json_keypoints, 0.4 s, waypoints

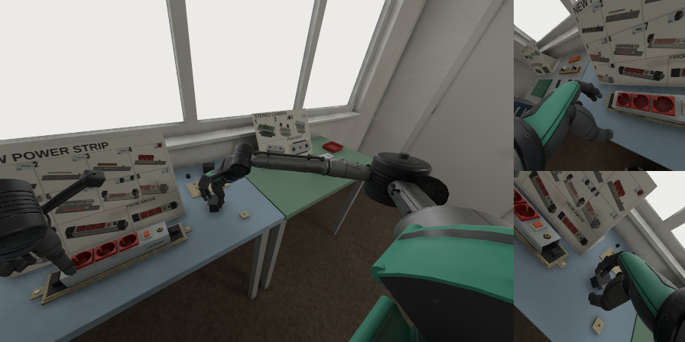R 547 -197 106, 0 0 -100, 95 30 0, 42, tips 15 18 124, 23 75 126, 6 75 125, -10 40 66, -22 39 59. L 499 151 144, 2 -1 -100, -76 -66 -1, 70, tips 15 -4 124, 24 -89 126, 7 -89 125, -10 -41 66, -21 -40 59. Base. Camera 143 -50 509, 66 -51 -55, -57 -82 9
{"right": {"points": [546.8, -197.8, 226.0, 517.2, -206.6, 105.9, 576.4, -188.2, 106.0], "thumb": [15.2, 18.3, 124.0], "index": [23.4, 75.4, 125.6], "middle": [6.4, 75.1, 125.1], "ring": [-9.7, 40.3, 65.8], "little": [-21.7, 39.2, 59.4]}, "left": {"points": [496.6, 152.2, 263.6, 464.7, 121.6, 143.2, 532.9, 180.8, 144.0], "thumb": [14.7, -3.8, 124.4], "index": [23.9, -88.8, 125.7], "middle": [6.7, -89.4, 125.2], "ring": [-9.7, -40.6, 65.6], "little": [-21.0, -39.5, 59.2]}, "base": [0.0, 0.0, 0.000]}

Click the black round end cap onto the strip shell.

{"right": {"points": [548.0, -200.0, 224.9, 518.4, -208.3, 104.9, 577.3, -190.0, 104.9], "thumb": [15.4, 18.3, 124.0], "index": [23.4, 76.0, 125.5], "middle": [6.4, 75.2, 125.1], "little": [-21.4, 39.2, 58.9]}, "left": {"points": [498.0, 149.7, 263.3, 465.8, 119.4, 142.9, 534.2, 178.8, 143.7], "thumb": [14.6, -3.9, 124.4], "index": [23.9, -89.0, 125.7], "middle": [6.6, -88.8, 125.2], "ring": [-9.7, -40.6, 65.7], "little": [-20.8, -39.5, 59.2]}, "base": [40.5, -78.1, -0.060]}
